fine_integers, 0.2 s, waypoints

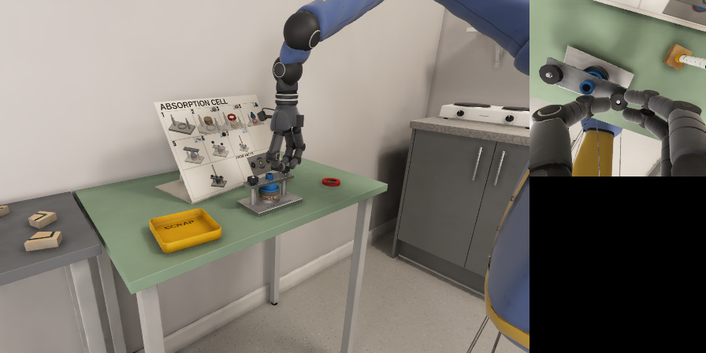R 679 -29 92, 0 0 -100, 16 -99 0, 18, tips 0 -21 159, 15 19 161, -15 19 160. Base. Camera 169 646 359, 62 -71 -33, -75 -66 1
67865,-2862,9224,31287,2492,-48,1752,0,-2133,15878,1517,1880,16083,-1517,1858,16028,0,0,0

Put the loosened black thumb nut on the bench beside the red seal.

67909,-2879,9792,31285,2477,-44,254,0,-609,14975,1517,323,15191,-1517,407,15236,-5,8,-1
